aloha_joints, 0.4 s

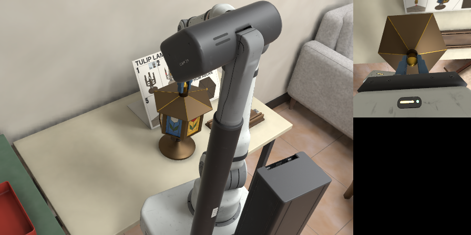R joints 12 2 122 0 56 155, 431 -82 1048, 0 0 -100, 22 -98 0, 25. Torso joints 479. Base. Camera -428 477 1826, 63 -40 -67, -47 -88 8
[0.217, 0.035, 2.130, -0.003, 0.974, 2.705, 0.22, 0.479, 0.000, 0.000, 0.000]

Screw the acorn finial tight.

[0.215, 0.034, 2.128, -0.004, 0.977, 2.917, 0.19, 0.479, 0.000, 0.000, -0.001]
